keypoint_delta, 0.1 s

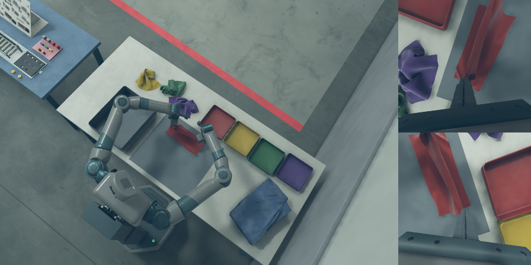R 143 2098 686, 0 100 0, 90 0 44, 1. L -69 2100 822, 1 100 0, -12 0 -99, 1. Base. Camera 2976, 5 94 34, 100 -5 0

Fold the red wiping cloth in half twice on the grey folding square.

R484475482498500495503500505 L483479487496501495504501503 B500500500
